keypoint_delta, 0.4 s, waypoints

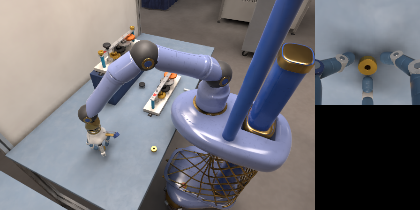R -272 803 496, 0 100 0, -56 1 -83, 44, tips 0 -30 146, 26 15 147, -26 15 147. Base. Camera 822, 0 71 70, 100 0 0

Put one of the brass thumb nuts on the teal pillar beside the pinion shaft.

R500503500496499493504499505t500505500i495497500m505497500 B500500500
